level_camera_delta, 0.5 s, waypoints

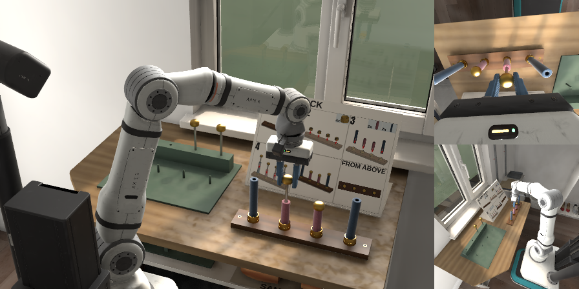R 176 865 1276, 0 100 0, -93 0 36, 29. Base. Camera 1038, -1 51 86, 100 1 0

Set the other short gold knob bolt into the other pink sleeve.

R500513500500500500471 B500500500
